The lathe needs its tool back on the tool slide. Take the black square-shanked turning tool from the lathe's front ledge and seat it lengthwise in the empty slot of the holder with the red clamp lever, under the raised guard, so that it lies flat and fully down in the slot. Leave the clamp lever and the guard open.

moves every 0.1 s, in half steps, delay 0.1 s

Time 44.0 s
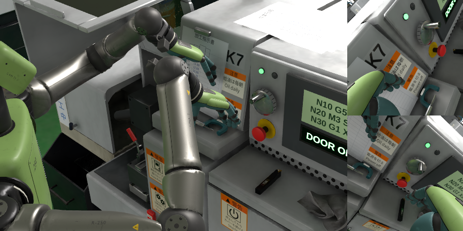C533 R509673506500600500581500559096t515488623i521606624m504606625r487607622l472604602e492668417 L500673561500600500402500479096t515512623i521394624m504394625r487393622l472396602e429672609

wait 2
Li501500500r500511501l500502501
Li502500500m501500500r500542494l502524507
Li502500500m502500500r502563467l506554496
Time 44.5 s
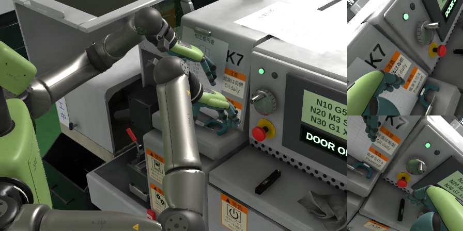C533 R509673506500600500581500559096t515488623i521606624m504606625r487607622l472604602e492668417 L500673561500600500402500479096t515512623i522395624m504394625r487411622l472403606e429672609

Lr503549448l507560468
Ll505537455
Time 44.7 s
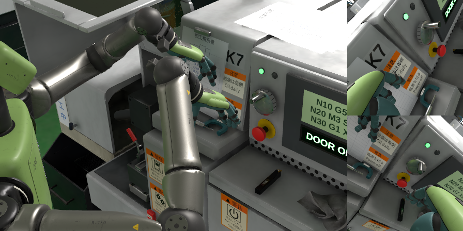C533 R509673506500600500581500559096t515488623i521606624m504606625r487607622l472604602e492668417 L500673561500600500402500479096t515512623i523395624m505394625r489451601l476439605e429672609

Ll501510466
hold
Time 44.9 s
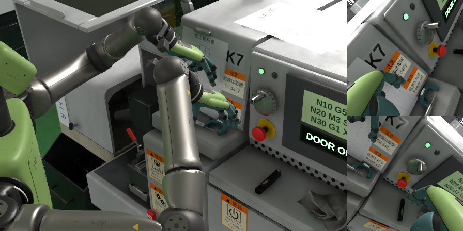C533 R509673506500600500581500559096t515488623i521606624m504606625r487607622l472604602e492668417 L500673561500600500402500479096t515512623i523394624m506394625r490460571l479462566e429672609

Li500502501r500499495l500499494
R492500488 L506512488502506500500t500497501i500503501m500501500
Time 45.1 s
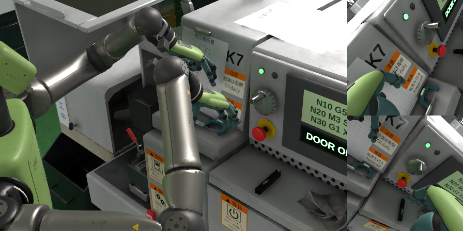C533 R509673506500600500581500559096t515488623i521606624m504606625r487607622l472604602e492668417 L500673561500600500402500479096t515512623i523395624m506394625r490460570l478462562e429672609

R479498473 L513530467502514498500t500492502i500507502m500504500r500500497l501500497
R484494453 L522546445504524498500t500495501i500504500m500505500l500500499
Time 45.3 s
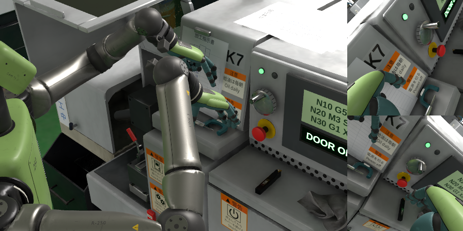C533 R507672504500600500581500559096t515488623i521606624m504606625r487607622l472604602e491668415 L501675559500600501402501482096t515511624i523397625m506394625r490459566l479461560e430674609

R498486434 L529558431506530498500t500497501i500501500m500501500
R523480427 L537562423506534498500t500488502i500504501m500506501r500500499l500499499
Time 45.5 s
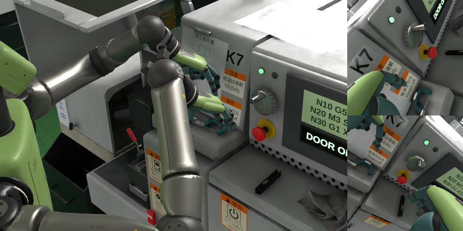C533 R506671498500600500581500559096t515488623i521606624m504606625r487607622l472604602e490668409 L504681553501600502400502492092t515506625i523401626m506398625r490460566l479462559e433677606

R552476438 L539556424506532498500t500498500i501502500m500503500r499500500l500499500
R570474449 L541556426506532498500t500495499i501507500m500508500r500500501
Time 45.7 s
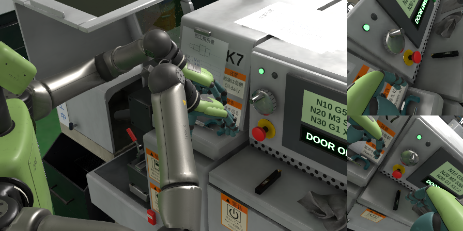C533 R512668489500600500581500559096t515488623i521606624m504606625r487607622l472604602e489668404 L509689542503600505400502508082t515499626i523403626m506401626r490460566l478461559e438680602

R574474457 L545550424506534498500t500498500i500504500m500501500r500500501
R569478467 L549546424506534498500t500489501i499504501m500507500r500500498l501500499
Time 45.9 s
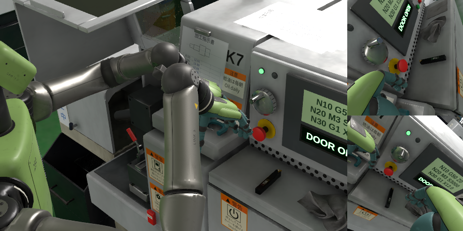C533 R520665484500600500581500559096t515488623i521606624m504606625r487607622l472604602e488667401 L514695534504600507402502522079t515499625i524407626m506404626r490460566l478461559e442683597

R557482476 L553540424506532498500t500500499i500500499m501502499r500500499l501500501e542510452
R538488487 L557536424506534498500t500498499i500505499m501507500
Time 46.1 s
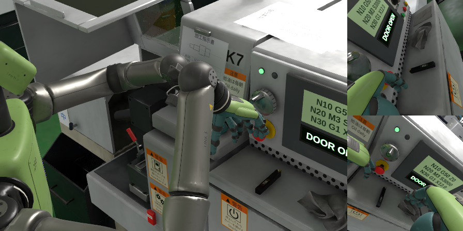C533 R525664481499600500581501559096t515488623i521606624m504606625r487607622l472604602e488666401 L519698527505599509405502531072t515494626i523408627m506407626r490460565l479461559e447684592

R514496493 L559530428506534496500t500496499i500507499m500510500r500500501
L560530434504532496500t500491500i500511500m500512500
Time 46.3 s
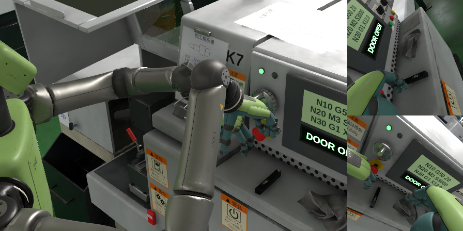C533 R528663480500600500581500559096t515488623i521606624m504606625r487607622l472604602e488666401 L525702519507599511410502543070t515495625i523411626m507410625r490460566l479461560e452685585

R500500500 L556528440504532498500t500490500i500512500m500512500
L546524448506530498500t500491500i500512500m500512500
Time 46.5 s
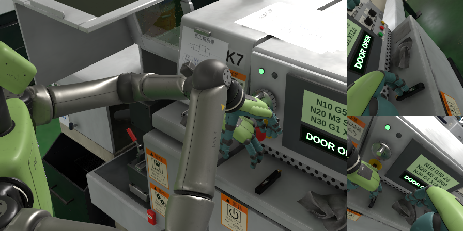C533 R528663480500600500581500559096t515488623i521606624m504606625r487607622l472604602e488666401 L532705512509599511416501554056t515489625i523418626m506418625r490460566l479461560e456686579

L536518457504526498500t500491500i500510500m500507500
L523510471502518500500t500491500i500505500m500505500
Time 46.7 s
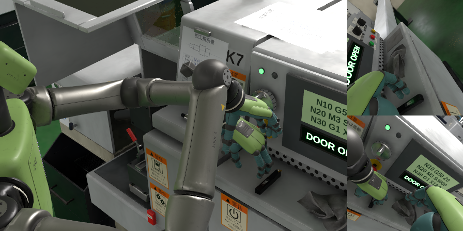C533 R529663480500600500581500559096t515488623i521606624m504606625r487607622l472604602e488666401 L537708506511599513423500563043t515484625i523425626m506426625r490460566l479461560e459686573

Lt500497500i500503500m500503500
Lt500498499i500503499
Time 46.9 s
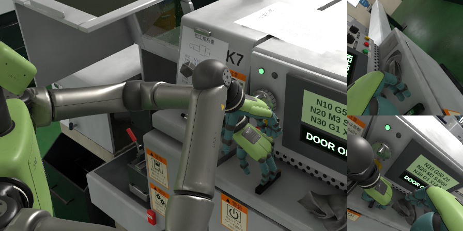C533 R529663480500600500581500559096t515488623i521606624m504606625r487607622l472604602e488666401 L539709504511599513426500567035t515478625i523429626m506428625r490460566l479461560e460686572

Lt500491498i500506499m500506499r500500498l500500498
Lt500498500i501500500m500501500r500499500l500501500
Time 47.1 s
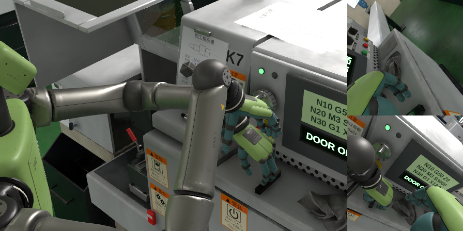C533 R528663480500600500581500559096t515488623i521606624m504606625r487607622l472604602e488666401 L539709504511599513426500567032t515477624i523431625m506430625r490460566l479461560e460686572

Le500510496
Li500497501r500500501l500500501e501530484
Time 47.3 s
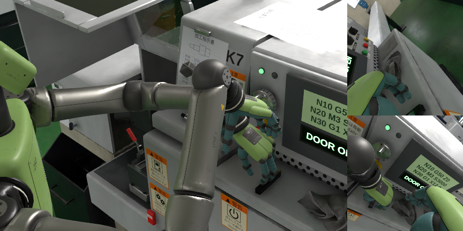C533 R529663480500600500581500559096t515488623i521606624m504606625r487607622l472604602e488666401 L539709504511599513426500567027t515474624i524432625m506432625r490460565l479461559e460687571

Lm500499500e501546474
Le501548468
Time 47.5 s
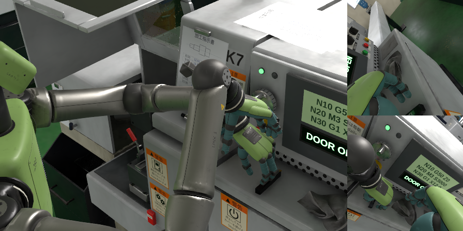C533 R528663480500600500581500559096t515488623i521606624m504606625r487607622l472604602e488666401 L539709504511599512426500567031t515476625i524430626m506431625r490460566l479461560e460692569

Le501548464
Le499542464
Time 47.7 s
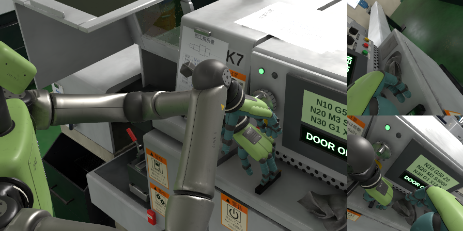C533 R528663480500600500581500559096t515488623i521606624m504606625r487607622l472604602e488666401 L539709504511599512426500567031t515476625i524430626m506430625r490460566l479461560e460697565

Le499528474
hold
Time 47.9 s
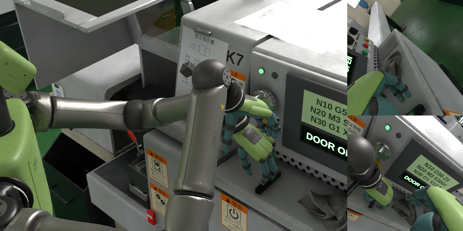C533 R529663480500600500581500559096t515488623i521606624m504606625r487607622l472604602e488666401 L539709504511599512426500567031t515476625i524430626m506430625r490460566l479461560e459700562

hold
L508508510
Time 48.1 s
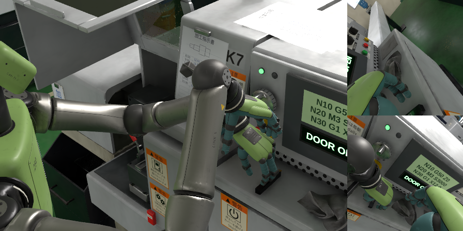C533 R528663480500600500581500559096t515488623i521606624m504606625r487607622l472604602e488666401 L539709504511599512426500567031t515476625i524430626m506430625r490460566l479461560e459701562

L519518517
L523528521
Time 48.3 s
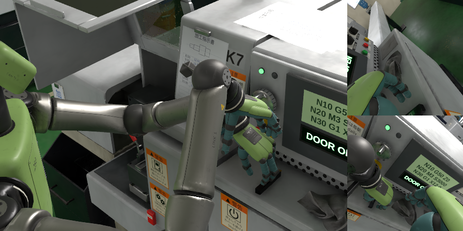C533 R528663480500600500581500559096t515488623i521606624m504606625r487607622l472604602e488666401 L540710505511599513426500567031t515476625i524430626m506430625r490460566l479461560e459701562

L523530521500500498500
L515530517
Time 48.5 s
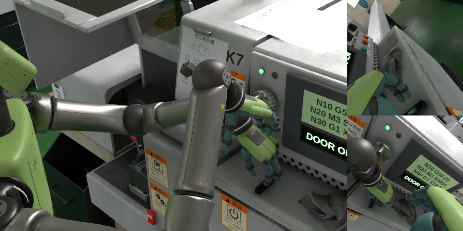C533 R528663480500600500581500559096t515488623i521606624m504606625r487607622l472604602e488666401 L543713508511599513426500567031t515476625i524430626m506430625r490460566l479461560e459702562

L506526510
L504526506
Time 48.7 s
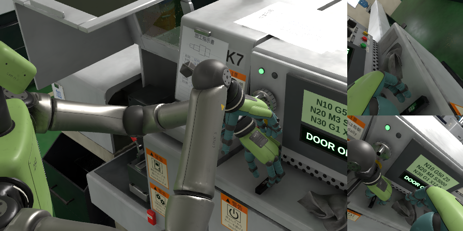C533 R528663480500600500581500559096t515488623i521606624m504606625r487607622l472604602e488666401 L544717509512599513426500567031t515476625i524430626m506430625r490460566l479461560e458703563

L504522502
L502514500
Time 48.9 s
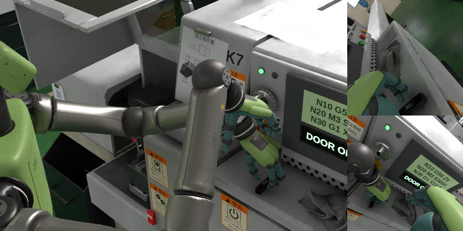C533 R529663480500600500581500559096t515488623i521606624m504606625r487607622l472604602e488666401 L544719510512598513426500567031t515476625i524430626m506430625r490460566l479461560e457704563

L500506500
hold
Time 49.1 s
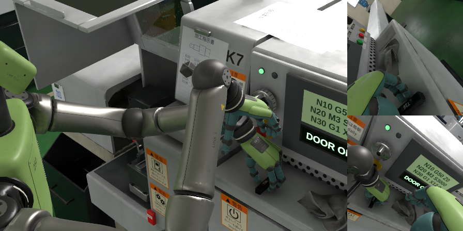C533 R528663480500600500581500559096t515488623i521606624m504606625r487607622l472604602e488666401 L545720510512598512426501567031t515476625i524430626m506430625r490460566l479461560e457705563

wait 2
L500504500t500496500i500504500m500503500
Lt500494500i500506500m500505500
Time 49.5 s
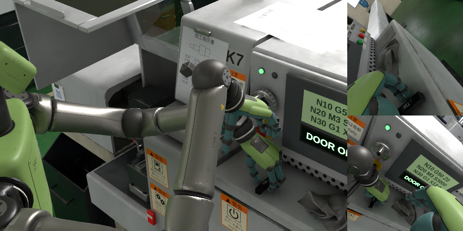C533 R528663480500600500581500559096t515488623i521606624m504606625r487607622l472604602e488666401 L545720510512598512426501567030t515475625i524430626m506431625r490460566l479461560e457705563

Li500507500m500505500
Lt500495500i500507499m500505500
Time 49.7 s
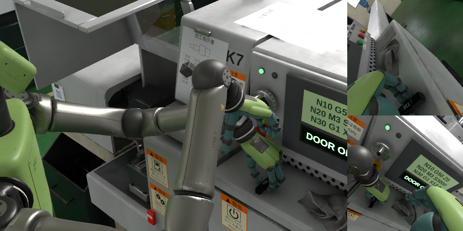C533 R528663480500600500581500559096t515488623i521606624m504606625r487607622l472604602e488666401 L545720510512598512426501567022t515471625i524434626m506435625r490460566l479461560e457705563

Lt500495500i500507499m500505500
Lt500495500i500506500m500505500
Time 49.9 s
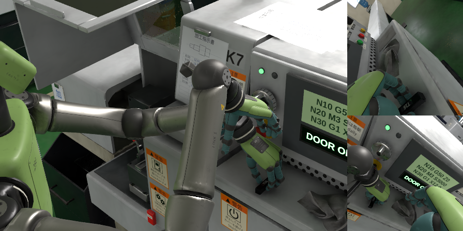C533 R528663480500600500581500559096t515488623i521606624m504606625r487607622l472604602e488666401 L545720510512598512426501567016t515468625i524438625m506438625r490460566l479461560e457705563

Lt500495500i500505500m500505500
Lt500495498i499502499m500502499l500500499
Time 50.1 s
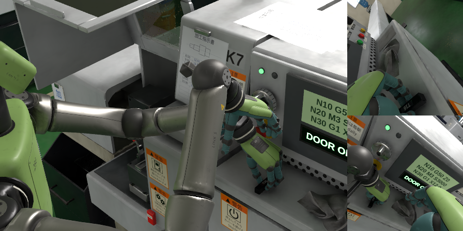C533 R528663480500600500581500559096t515488623i521606624m504606625r487607622l472604602e488666401 L545720510512598512426501567013t515467625i524440626m507439626r490460566l479461560e457705563

Lt501486495i499506497m499506497r500500497l500500497
Lt502477491i498510496m499510495l501500497
L500504502502500500500t502476491i498511496m499511495r500500497
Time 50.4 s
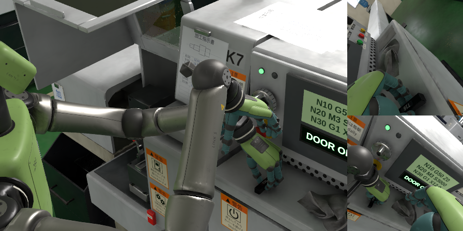C533 R528663480500600500581500559096t515488623i521606624m504606625r487607622l472604602e488666401 L545720510512598512426501567012t515466624i524440625m506439625r490460564l478461558e457705563

Li498512496r500500497l501499497
Lm500512495r500500497
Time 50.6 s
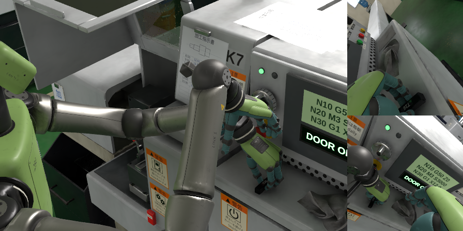C533 R528663480500600500581500559096t515488623i521606624m504606625r487607622l472604602e488666401 L545720510513598513426501567011t515465624i523440625m506440625r490460563l479461557e457705563

Lr500500497l500500498
Lr500500497l500500498
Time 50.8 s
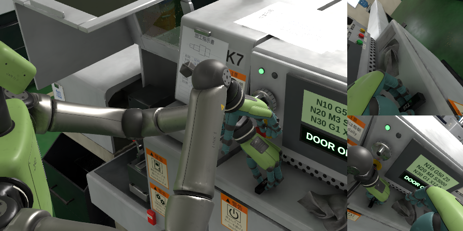C533 R528663480500600500581500559096t515488623i521606624m504606625r487607622l472604602e488666401 L545720510513598513426501567011t515465624i523440625m506440625r490460561l479460555e457705563

hold
Lr500499498l500499498
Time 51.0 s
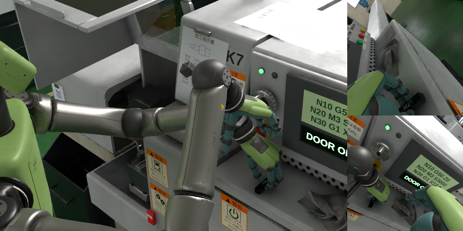C533 R528663480500600500581500559096t515488623i521606624m504606625r487607622l472604602e488666401 L545720510513598513426501567011t515465624i523440625m507440625r490460558l479460553e457705563

hold
hold
L498494500r499499499l500499499
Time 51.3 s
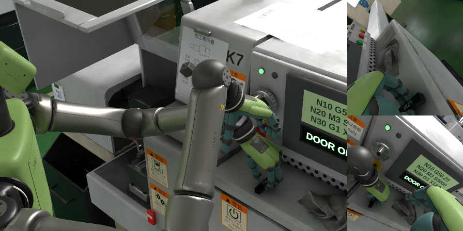C533 R528663480500600500581500559096t515488623i521606624m504606625r487607622l472604602e488666401 L545720510512598513426501567011t515465624i523440625m507440625r490459558l478459552e457705563

L498482498
L492468490
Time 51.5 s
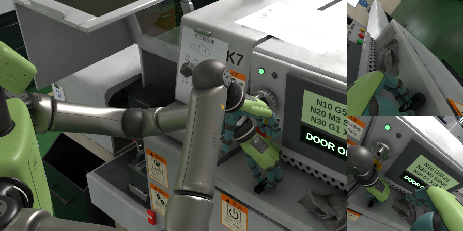C533 R529663480500600500581500559096t515488623i521606624m504606625r487607622l472604602e488666401 L544719510512598513426500567011t515465624i523440625m507440626r490459557l478458552e458704563

L485462485t502479492i498511496m499511495r500499499
L483464483t503477491i498512496m499512494
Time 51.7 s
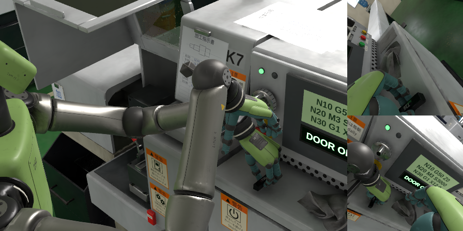C533 R528663480500600500581500559096t515488623i521606624m504606625r487607622l472604602e488666401 L543715508512598513426500567011t515465624i523440625m507440626r490458557l478458551e458703563

L485468485r500499499
L492482490r500499499
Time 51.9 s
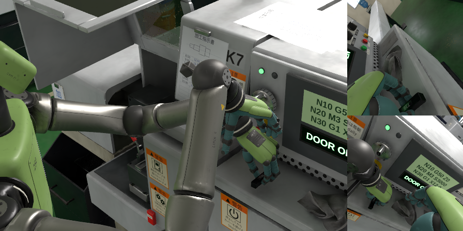C533 R529663480500600500581500559096t515488623i521606624m504606625r487607622l472604602e488666401 L541711506512598513426500567011t516465624i523440625m507440625r490458556l478458551e459701562

L496494498
hold
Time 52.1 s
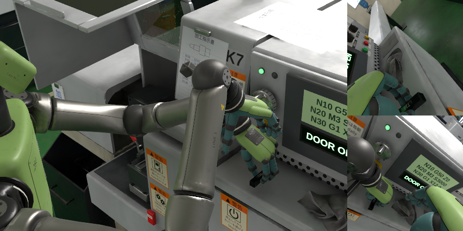C533 R529663480500600500581500559096t515488623i521606624m504606625r487607622l472604602e488666401 L541711506512598513426500567011t516465624i523440625m507440625r490457556l478458551e459701562

hold
L476482513494500496500
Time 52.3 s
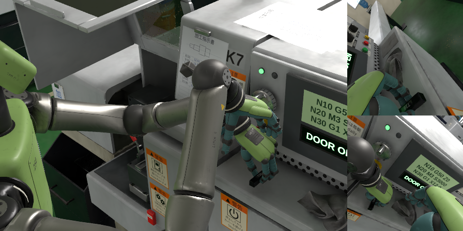C533 R529663480500600500581500559096t515488623i521606624m504606625r487607622l472604602e488666401 L540710506513598512426501567011t516465624i523440625m507440625r490457556l478458551e459701562

L451464530490500494500
L432456545486500493500
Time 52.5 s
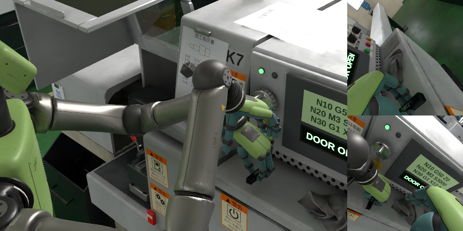C533 R528663480500600500581500559096t515488623i521606624m504606625r487607622l472604602e488666401 L534706510516598508426506567011t516466624i523440625m507440625r490457556l478458551e456703567

L424452551484500491500
L420454557484502491500
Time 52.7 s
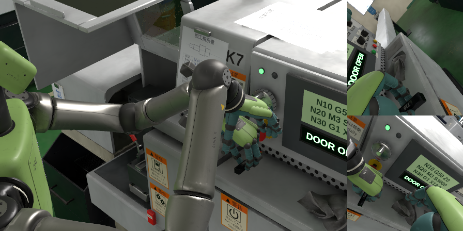C533 R529663480500600500581500559096t515488623i521606624m504606625r487607622l472604602e488666401 L527702514519598503426512567011t516466624i523440625m507440625r490457556l478458551e451706575

L418456559484502491500
L420460563486502491500
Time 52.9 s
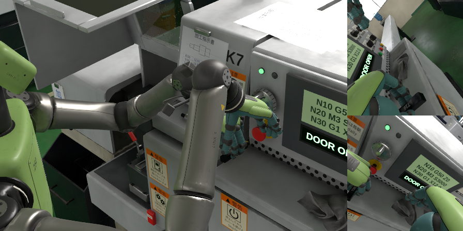C533 R529663480500600500581500559096t515488623i521606624m504606625r487607622l472604602e488666401 L518697520523597497428519566011t516466624i523440625m507440625r490457556l478458551e445709582

L424466567486504493500
L427470571486504493500
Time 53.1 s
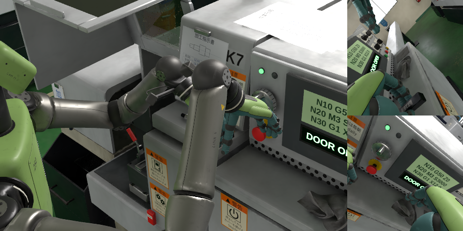C533 R529663480500600500581500559096t515488623i521606624m504606625r487607622l472604602e488666401 L508692529527596490430527566011t516466624i523440625m507440625r490457556l478458551e438711589

L427474577488504492500
L429482579488506492500
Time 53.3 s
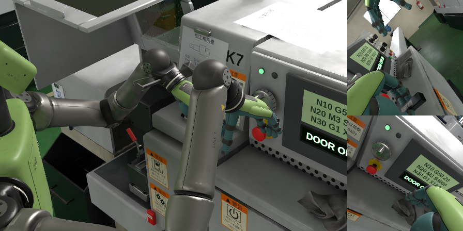C533 R528663480500600500581500559096t515488623i521606624m504606625r487607622l472604602e488666401 L502690535529595486431531566011t516466624i523440625m507440625r490457556l478458551e430713595

L431486583490506492500
L433492585492506494500e411516541
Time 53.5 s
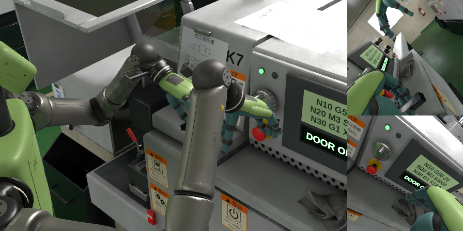C533 R529663480500600500581500559096t515488623i521606624m504606625r487607622l472604602e488666401 L495689544532593482434536566011t516466624i523440625m507440625r490457556l478458551e419715601

L435496584494504494500e411518531
L437500586496504494500
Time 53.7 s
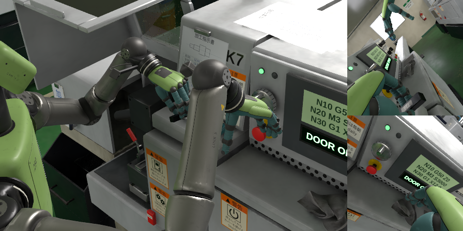C533 R529663480500600500581500559096t515488623i521606624m504606625r487607622l472604602e488666401 L488688553534591479436540566011t516466624i523440625m507440625r490457556l478458551e409717605

L437502586498502494500
L437504586500500494500
